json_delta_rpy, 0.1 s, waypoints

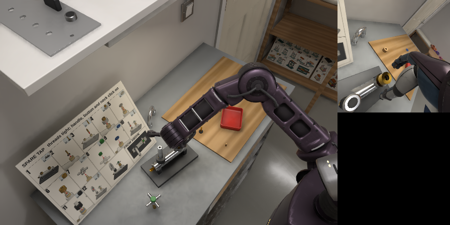R 497 -57 129, 0 0 -100, 31 -95 0, 68, tips 13 -1 105, 20 77 106, 5 80 106, -8 34 55, -18 33 50. Base. Camera 193 365 965, 39 -47 -79, -78 -63 -1

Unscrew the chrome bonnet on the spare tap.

{"arm": {"position": {"x": 1.4, "y": 2.2, "z": -28.5}, "rotation": {"roll": -0.2, "pitch": 0.1, "yaw": 0.1}, "grip": 0.74, "thumb": {"thumb_x": 0.0, "thumb_y": 5.0, "thumb_z": 0.0}, "index": {"index_x": 0.0, "index_y": 1.0, "index_z": 0.0}, "middle": {"middle_x": 0.0, "middle_y": -3.0, "middle_z": 0.0}, "ring": {"ring_x": 0.0, "ring_y": 0.2, "ring_z": 0.0}, "little": {"little_x": 0.2, "little_y": 0.0, "little_z": 0.1}}, "base": {"forward": 0.0, "left": 0.8, "turn_left": 0.0}}
